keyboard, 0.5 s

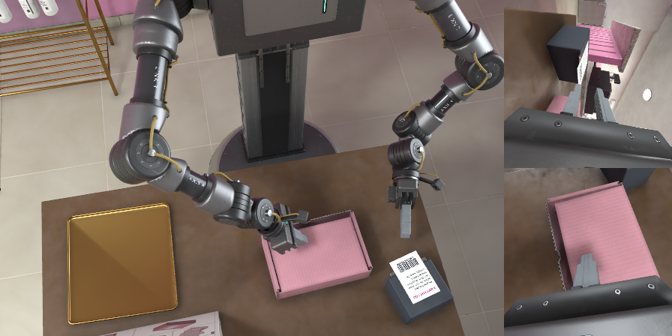R 67 1499 562, 56 83 0, 16 -11 -98, 0. L 325 1486 575, -9 14 -99, -10 -99 -13, 26. Base. Camera 2391, -3 89 46, 100 4 0

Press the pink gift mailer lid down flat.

L> d6 f28 s11 k6 q6 j4
